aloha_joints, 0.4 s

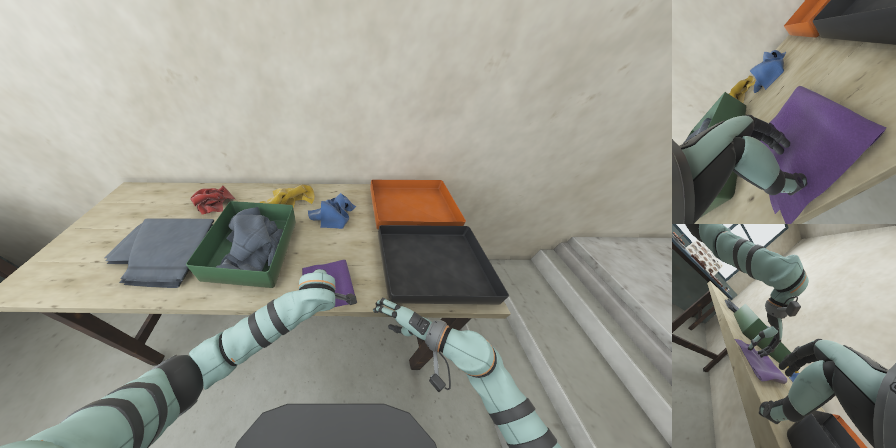R joints -12 24 -14 116 -113 42 107, 358 -126 851, 39 47 -79, 51 60 62, 48, tips 12 9 104, 18 70 105, 3 70 105. L joints 31 15 -48 100 30 -107 99, 448 40 824, 1 0 -100, -99 -14 -1, 40, tips 13 -14 104, 18 -66 105, 3 -66 106. Torso joints 293. Base. Head 0 40. Camera 115 0 1428, 71 0 -70, 0 -100 0
[0.545, 0.258, -0.843, 1.738, 0.526, -1.867, 1.727, 0.49, 0.013, -0.014, 0.104, 0.018, -0.066, 0.105, 0.003, -0.066, 0.106, -0.207, 0.422, -0.236, 2.026, -1.976, 0.739, 1.874, 0.60, 0.012, 0.009, 0.104, 0.018, 0.070, 0.105, 0.003, 0.070, 0.105, 0.293, 0.000, 0.000, 0.000, 0.000, 0.699]

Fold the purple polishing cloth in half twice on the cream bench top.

[0.534, 0.279, -0.824, 1.762, 0.547, -1.876, 1.711, 0.49, 0.012, -0.013, 0.104, 0.018, -0.066, 0.105, 0.003, -0.065, 0.105, -0.207, 0.422, -0.237, 2.026, -1.976, 0.739, 1.875, 0.60, 0.012, 0.008, 0.104, 0.018, 0.070, 0.105, 0.003, 0.070, 0.105, 0.293, 0.000, 0.000, 0.000, -0.001, 0.699]
